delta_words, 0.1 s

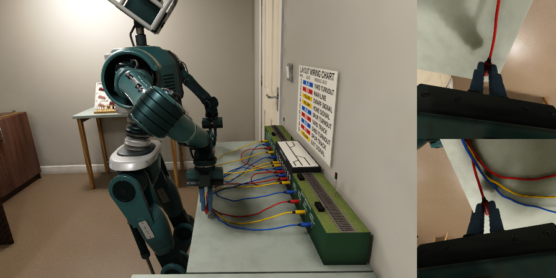R -30 459 766, -1 98 -17, 100 0 -5, 11. L 3 460 1483, 2 99 17, -100 1 5, 11. Base. Camera 508, -2 30 95, 100 5 0

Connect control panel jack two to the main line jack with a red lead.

R up 14 away 3 tipaway 0 close 11 L up 14 near 4 tipaway 0 close 11 B500500500
